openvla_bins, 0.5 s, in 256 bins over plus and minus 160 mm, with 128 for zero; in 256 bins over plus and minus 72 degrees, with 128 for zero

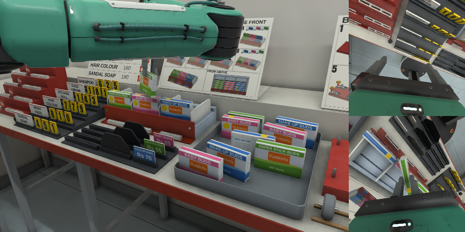R -88 -149 894, -10 94 32, -89 6 -45, 18. L -577 -232 980, 5 93 37, 94 8 -32, 110. Base. Camera 1226, -5 -93 -38

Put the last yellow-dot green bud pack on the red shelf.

69 104 194 124 88 115 33 127 128 128 128 128 128 255 128 128 128
